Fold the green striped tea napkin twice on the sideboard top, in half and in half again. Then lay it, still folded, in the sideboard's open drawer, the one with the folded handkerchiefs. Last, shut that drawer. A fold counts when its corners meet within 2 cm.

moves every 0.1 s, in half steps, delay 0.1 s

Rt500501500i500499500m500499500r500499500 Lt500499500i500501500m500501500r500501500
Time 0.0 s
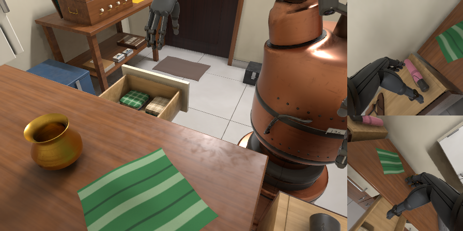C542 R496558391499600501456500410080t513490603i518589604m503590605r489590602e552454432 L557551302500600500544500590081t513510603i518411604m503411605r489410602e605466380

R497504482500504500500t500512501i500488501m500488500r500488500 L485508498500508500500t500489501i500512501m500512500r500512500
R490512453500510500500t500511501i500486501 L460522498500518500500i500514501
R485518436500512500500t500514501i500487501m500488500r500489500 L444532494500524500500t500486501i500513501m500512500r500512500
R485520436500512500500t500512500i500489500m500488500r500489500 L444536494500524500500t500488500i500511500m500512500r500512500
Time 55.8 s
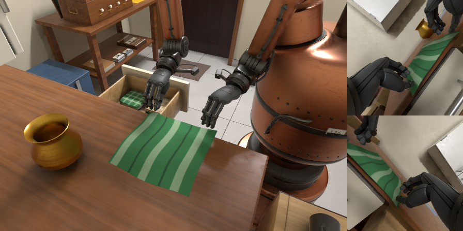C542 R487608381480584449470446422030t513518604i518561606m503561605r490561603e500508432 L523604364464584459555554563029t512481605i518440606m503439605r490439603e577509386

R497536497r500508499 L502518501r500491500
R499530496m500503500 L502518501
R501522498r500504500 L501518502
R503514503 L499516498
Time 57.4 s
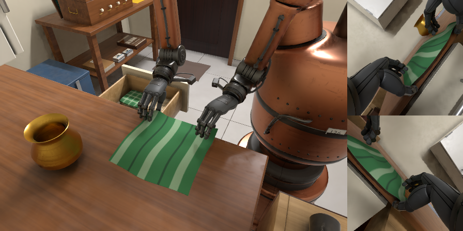C542 R484610376480584449470446422045t513510604i518568605m503569605r490569602e499510429 L521607359464584459555554563046t512490604i518432605m503431605r489431603e576512383

R499478498 L498482494
R500482500 L499486496
R500490500 L499492498
hold
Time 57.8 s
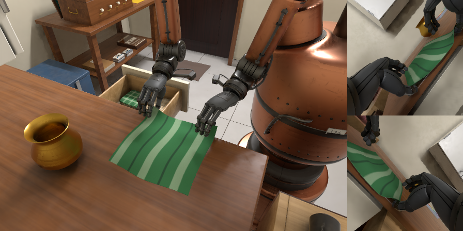C542 R484606375480584449470446422046t513510604i518568605m503569605r490569602e500507429 L521604358464584459555554563046t512490604i518432605m503431605r489431603e576509383

L500500500
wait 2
Rt500505500i500495500m500495500r500495500 Lt501494500i500505500m500505500r500505500
hold
Rt500505500i500495500m500495500r500495500 Li500505500m500505500r500505499
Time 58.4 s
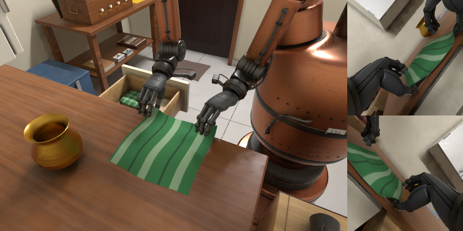C542 R484606375480584449470446422041t513512604i518566605m503566605r490567602e500507429 L521604358464584459555554563041t512487604i517434605m503433605r489433603e577509382

Rt500504500i500495500m500495500r500495500 Lt500496500i500505500m500505500r500506499
Rt500504500i500495500m500495500r500495500 Lt500496500i500505500m500505500r500505500
Ri500495500m500495500r500495500 Li500505500m500505500r500505500
Rt499503500i500495500m500495500r500494500 Lt500496500i500505500m500505500r500505500
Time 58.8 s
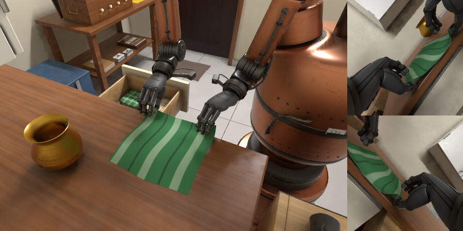C542 R484606375480584449470446422031t513517604i518561605m503561605r490561602e500507429 L521604358464584459555554563031t513483604i517439605m503439605r490439602e577509382

Rt499503500i500495500m500495500r500494500 Lt500496500i500505500m500505500r500505500
Rt500503500i500495500m500495500r500494500 Lt500496500i500505500m500505500r500505500
Rt500503500i500495500m500495500r500494500 Lt500496500i500505500m500505500r500505500
Rt500504500i500495500m500495500r500494500 Lt500496500i500506500m500505500r500505500
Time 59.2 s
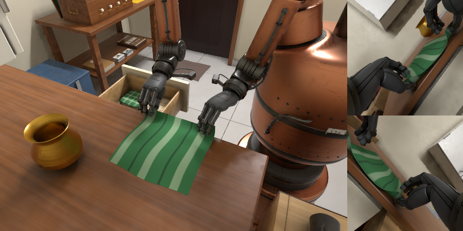C542 R484606375480584449470446422021t513520604i518554605m503554605r490554602e500507429 L521604358464584459555554563020t513478604i517446605m503446605r490445602e577509382

Ri500495500m500495500r500494500 Lt500496500i500506500m500505500r500505500
Rt500504500i500494500m500495500r500494500 Lt500496500i500506500m500505500r500505500
Rt500504500i500494500m500495500r500494500 Lt500496500i500506500m500505500r500505500
Rt500504500i500494500m500495500r500494500 Lt500495500i500506500m500505500r500505500
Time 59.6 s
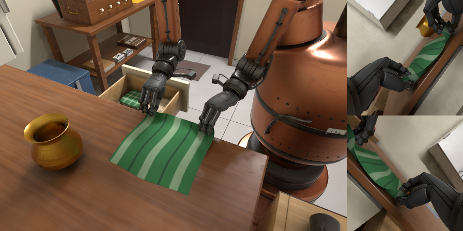C542 R484606375480584449470446422011t513524604i518548606m503548605r490546603e500507429 L521604358464584459555554563009t513474604i517453606m503452605r489451602e577509382

Rt500504500i500494499m500495500r500494499 Lt499495500i500506499m500505500r500505500
Rt500504500i500494498m500495500r500494499 Lt499495500i500507498m500505500r500505500
Rt500504500i500495498m500495500 Lt500495500m500505500r500505500
Rt500505500i500497499m500495500r500498500 Lt500494500m500505500r500505500
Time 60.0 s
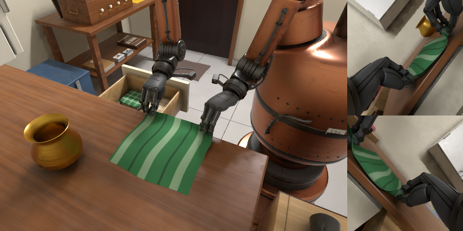C542 R484606375480584449470446422001t513528604i518541605m503543605r489539602e500507429 L521604358464584459555554563000t512470605i518458605m503457606r489457602e577509382

Rt500505500i500498500 Lt500493500m500505500
Rt500506500 Lt501490497i499505498m500503498
Rt500504499i499499500 Lt503473488i498515493m501508495
Rt501519493i498491496m501493496 Lt506461477i497523487m502513492
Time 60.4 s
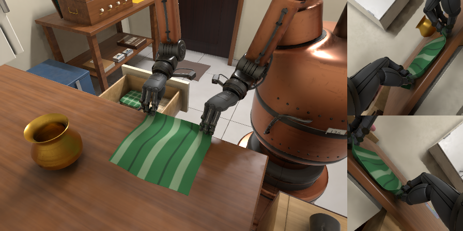C542 R484606375480584449470446422000t513529606i518542605m503541607r489538602e500507429 L521604358464584459555554563000t511468606i518458605m503460606r489461602e577509382

Rt504533483i497483491m501489493 Lt508459473i496525485m502514492
Rt506542474i498477486m502486491 Lt508461474
Rt506540475i498478487 Lt508462475
Li496524486
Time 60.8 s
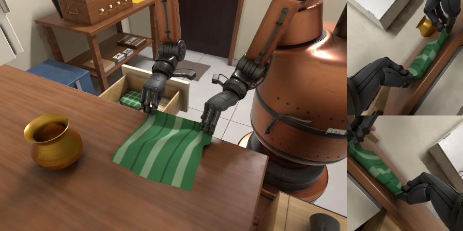C542 R484606376480584449470446422000t513533604i517538604m503540606r489538602e500507429 L520604358464584459555554563000t511464604i519459605m504460606r489461602e577509382

hold
hold
R502486499508500498500 L499488498507500494500
R501474496515500493500 L497474497513500488500
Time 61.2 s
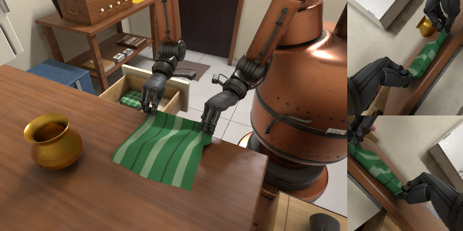C542 R484605376481585451469448421000t513533604i517539604m503540606r489538602e501504428 L520603358466585461556552564000t511464604i518459605m504460606r489461602e577507381

R500468494519500492500 L496470495515500487500
R498470494521500494500 L496472493515500487500
R498472492519500492500 L493472492515500487500
R497474489519500492500 L493472490517500487500
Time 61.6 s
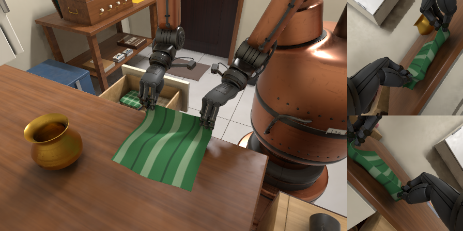C542 R484599374486592464466461414000t514534604i518540605m503540606r489538602e506492425 L520597357474592471561539569000t511464604i518459605m504460606r489461602e581498376

R493474485519500492500 L492474486517500487500
R492476481519500494500 L491476484515500487500
R492478481517498495500 L491480484514500490500
R493482483513500494500 L490482486512500490500
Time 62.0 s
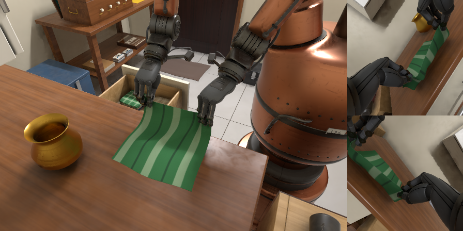C542 R482594371491597477465475410000t514534604i518540605m503540606r489538602e511484421 L518592353484597482564525573000t511464604i518459605m504460606r489461602e585492369

R497490490508500498500 L493488492507500494500
R499496498504500499500
hold
hold
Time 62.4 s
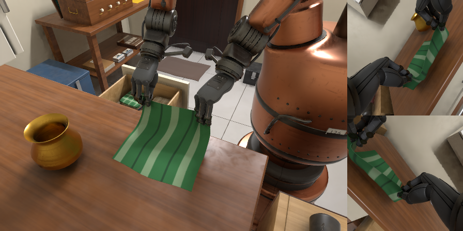C542 R482593370493598481464479409000t514534604i518540605m503540606r489538602e512482420 L517591353486598484564521574000t511463604i518459605m504460606r489461602e586491368

hold
R496500487508498498500 L496500487507496494500
R491500476515498495500 L491500476514494490500
R489500470519498492500t505536477 L487500471516492489500
R489502470519496492500 L485502471516492489500
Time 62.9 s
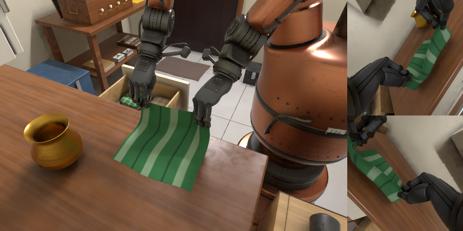C542 R481593367495599488465487407000t514534604i518540605m503540606r489538602e513481417 L516591349492599490563513577000t511463604i518459605m504460606r489461602e586492363

R488504472519496494500 L485504471517492488500
R486506469519498494500 L486506469517490488500
R486512467519498494500 L486512467516490489500
R485518465517498495500 L485520465516490489500
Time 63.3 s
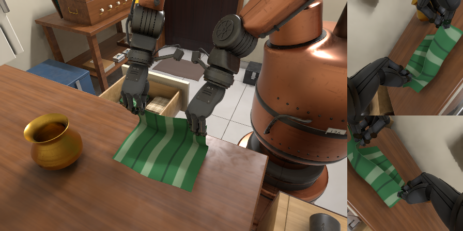C542 R478595360501600502467502406000t514534604i518541605m503540606r489538602e511484412 L513592342501600502558498582000t511463604i518458605m504460606r489461602e586498355

R483526463517498495500 L484526461516490489500
R482530462517498495500 L483530457516490491500
R482532462515498495500 L483534457513494494500
R485532463510500497500 L485534463507496496500
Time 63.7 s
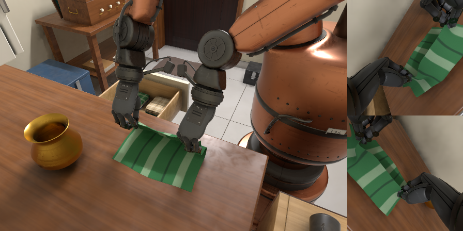C542 R474600354504599514469514406000t514534604i518541605m502541607r489538602e513487397 L510598335508599513551485585000t511463604i518458605m504460606r489461602e585507348

R487526471504500499500 L486528469504498499500
R489520478 L488520474
R495510485 L494510487
R498504494 L499504496
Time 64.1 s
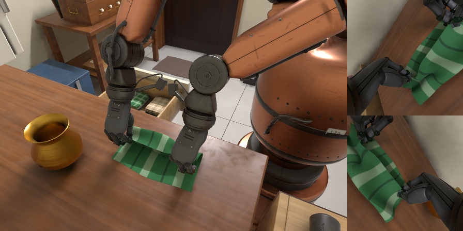C542 R471606347506598518470519407000t514535604i518541605m502541607r489538602e513495386 L507604328510598517550481585000t511463604i518458605m504460606r489461602e584518345

hold
hold
hold
hold
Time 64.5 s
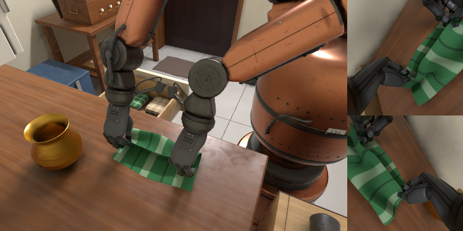C542 R471607346506598518470519407000t514535604i518541605m502541607r489538602e513495385 L506605327509598517550481585000t511463604i518458605m504460606r489461602e584519345

R496500495496500501500 L498500494496500501500
R493502490492500502500 L494502487493500504500
R490506488492500502500 L494506487493500504500
R492506488490500503500 L495506489491500505500
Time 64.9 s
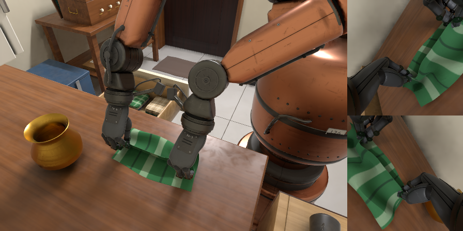C542 R469607345505599515469515406000t514535604i518541605m502541607r489538602e512496386 L506605325507599513550485585000t511463604i518459605m504460606r489461602e583520345

R495504491490500503500 L497504490491500505500
R496502495492500502500e481510529 L498504492493500504500
R498502494492500502500e481510529 L498504494493500504500
R498502494492500502500 L499504496493500504500
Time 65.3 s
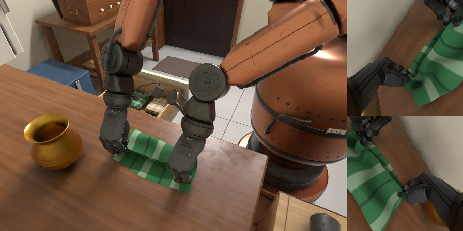C542 R468608342502600508469508405000t514534604i518541605m502541607r489538602e507499393 L504606323504600507551492586000t510463604i518459605m504460606r489461602e583520347

R499504496492500502500 L499504496492500502500
R499504498494500502500 L499504498494498502500
R500500500496500501500
hold
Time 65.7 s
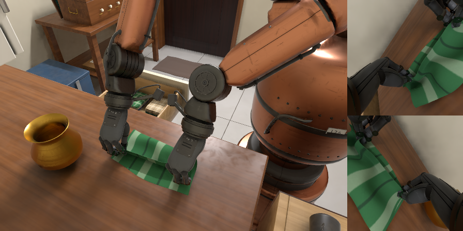C542 R468609342501600503469504405000t514534604i518540605m502541607r489538602e505501397 L504607322502600503550496586000t510463604i518459605m504460606r489461602e582520348

hold
R500500500
hold
L502502499
Rt504536478i497478487 L501502498t508464477
R498500492498500501500t503528484i498485492m502491494r499505501 L497502490497500503500t506472483i497517491m501507494r499496501
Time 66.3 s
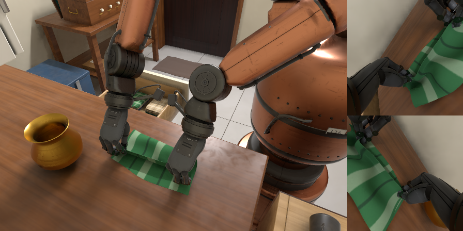C542 R468609342501600503469503405000t514534604i518540605m502541607r489538602e505501398 L504607322502600503550496586000t510463604i518459605m504460606r489461602e582520348

R495498483494500502500t500507496i500503499m501507498r499515502 L491502484495500504500t503495496i499498499m500492498r499485501
R494498481494500502500t499485501i500520501m500518499r500520501 L490502482494500502500t502518501i500482501m499483500r499478501
R496500487t498479501i500522501m501519500r500517500 L493500485t502524501i500478500m497480499r500480499
R500498492t499477501i499520499m501515500r501510499 L495498491t503526501i499478499m497482499r501488499
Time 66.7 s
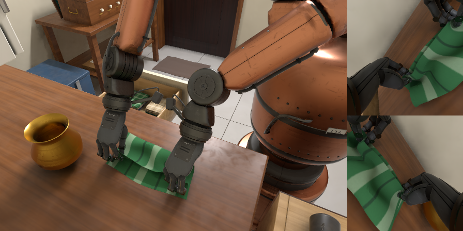C542 R467609338500600500469500405008t513530604i518551606m502552605r489554603e504503398 L502607319500600500550500586007t512469604i518450606m504449606r488445603e582522349

R499498496t499489500i500509499m501509500r501508499 Lt501512500i499489499m499490499r501494499
Rt500497500i500502500 L499500498t500503500i499497500m500496500
Rm500502500 Lt499498500
hold
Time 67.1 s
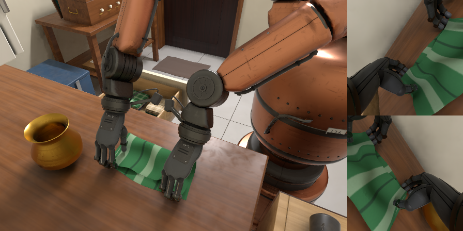C542 R466609338500600500469500405037t512514605i518564605m503564605r490563602e504503397 L502607318500600500550500586039t513487604i517435605m503436605r489436602e581523348

L501498502m500501500
hold
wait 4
R499494496496500501500 L498496499499500502500
R498490492494500502500 L496490493495500504500
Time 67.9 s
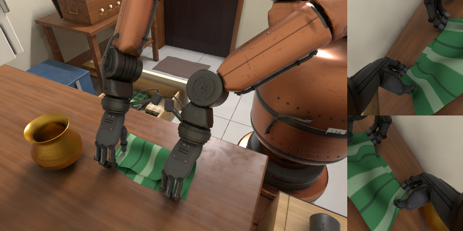C542 R466609337500600499469499405036t513515605i518564606m503564605r490564602e504503398 L502607318499600499550501587036t512485604i517436605m503436605r489436602e581523348

R495488491492500502500 L495486491493500504500
R495484489492500502500 L497484489493500504500
R495474491494500502500 L498474488
R499460490 L501460489496500501500
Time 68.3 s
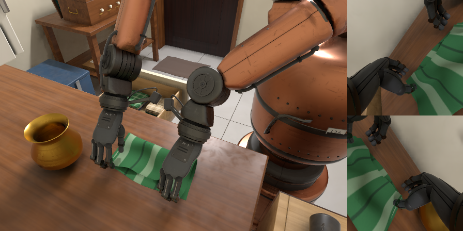C542 R465605335498600494469494405036t513515605i518564606m503564605r490564602e504502400 L500603315497600495550506586036t512485604i517436605m503436605r489436602e582520349

R503448495500500500500 L510446491500500500500e511452497
R506438500504500499500 L519438494504500499500
R511444509508500498500 L525442501507500496500
R512454513510500497500 L525454505509500495500
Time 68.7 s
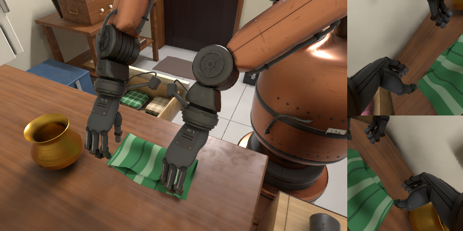C542 R466593335499600496469496405036t513515605i518564606m503564605r490564602e510491396 L504591314498600497550504586036t512485604i517436605m503436605r489436602e585509347

R509474510508500498500 L516474506507500496500
hold
hold
hold
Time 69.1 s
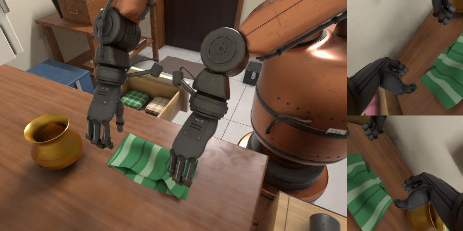C542 R467590336500600500469500405036t513515605i518564606m503564605r490564602e513488394 L506588315500600500550500586036t512485604i517436605m503436605r489436602e587505345

R506500498502488499500t500495500i500505500m500505500r500505500 L511496501500510500500
R511500495504476499500t500483500i500517500m500517500r500516500 L524494503500520500500
R515500493504470499500t500483500i500517500m500517500r500516500 L531492505500524500500
R517502495504466499500r500513499 L533494507500528500500
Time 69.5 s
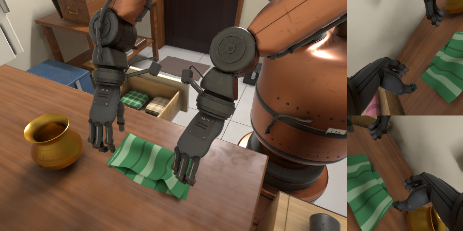C542 R469590335500600502484502401062t512502605i518577606m503577606r490577603e514489391 L510587316500600500561500580036t512485604i517436605m503436605r489436602e591500343

R520504496504464501500 L533494507501530502500
R519504494504464501500r500502500 L531496507501530502500
R519504494504464501500e497514490 L532496509500530500500
R520506496504464501500e497514490 L530498510502530499500
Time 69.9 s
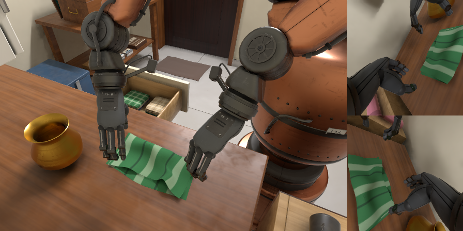C542 R474591334499600506511506401072t512497605i518581606m503581605r490582602e514491389 L518586317500600500577501563036t512485604i517436605m503436605r489436602e597493339

R520504496504466501500e498512488 L526498511502530499500
R523504493504466501500 L526498511500530500500
R524506495505464503500 L526500511500532500500
R522506497505466503500 L524502511500532500500
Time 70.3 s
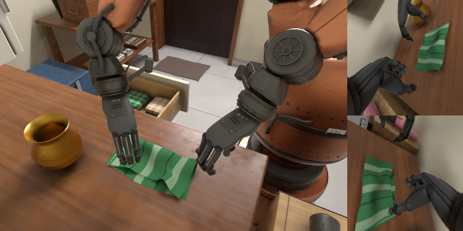C542 R478592333496600509537510408072t512497605i518581606m503581605r490582602e514494385 L524586320500600500590500543036t512485604i517436605m503436605r489436602e603489336

R524506497507466504500 L522504512501532502500
R525506499507468504500e518504470 L522504510501532502500
R525506499507468504500e521502466 L520504511500530500500
R525508499506468505500e521504466 L521506513500530500500
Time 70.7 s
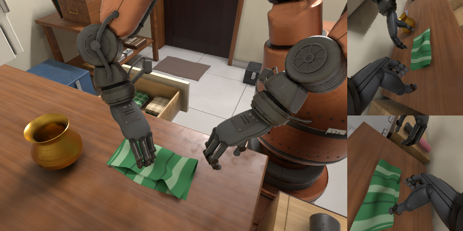C542 R483594333491599512557515419072t512497605i518581606m503581605r490582602e516495381 L528587322500600500597500523036t512485604i517436605m503436605r489436602e606488333

R523510499506470505500e520506469 L519506513500530500500
R522512497506470505500e519508471 L519508513500528500500e495494510
R518514497503470503500e513512475 L517506514500528500500e500498500
R513516496501472502500e510516476 L516506512500526500500e501500498
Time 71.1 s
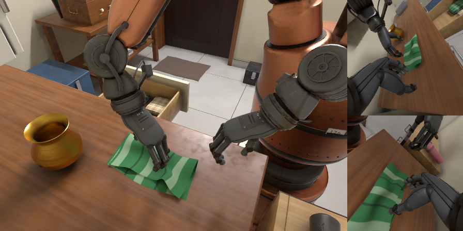C542 R488597332484598513575520438072t512497605i518581606m503581605r490582602e520497373 L532589325500600500600500498036t512485604i517436605m503436605r489436602e606486335

R508520493500474500500e510524476 L514504512502522499500e501500498
R506524492500478500500 L512502511502518499500e501500498
R508528491500488500500 L508502506500510500500
R510530493500496500500 L503500503500504500500
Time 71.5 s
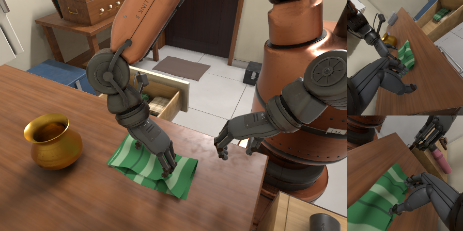C542 R489601330482598510584520450072t512497605i518581606m503581605r490582602e521501369 L535590327500600500599500485036t512485604i517436605m503436605r489436602e606486334

R511530495499498498500 L501500502
R510526497497500497500
R506520498496500495500
R502512499496500493500
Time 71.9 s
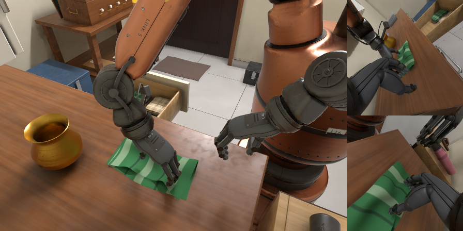C542 R491608329485598509585518451072t512497605i518581606m503581605r490582602e520507368 L535590327500600500599500484036t512485604i517436605m503436605r489436602e606487334

R500508500495500491500
R499508502493500490500
R499508502492500488500
R499508502494500487500
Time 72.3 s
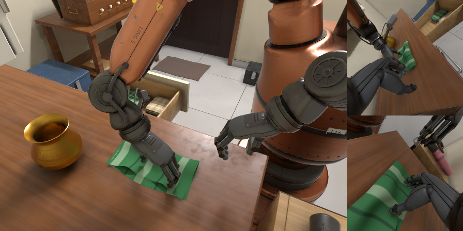C542 R491610329493600504586508450071t512497605i518581606m503581605r490582602e517511370 L535590327500600500599500484036t512485604i517436605m503436605r489436602e606487334

R498508501493500485500
R497506503492500488500
R499504502496500493500m500502500
hold
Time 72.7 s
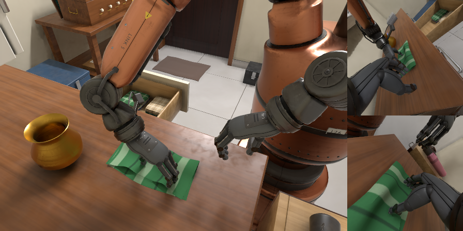C542 R491610329501600499587498450072t512497605i518581606m503582605r490582602e514515372 L535590327500600500599500484036t512485604i517436605m503436605r489436602e606487334

R500502500
Rm500499500
R501502502500502500500m500499500
R499504504500512500500
R497504505500524500500
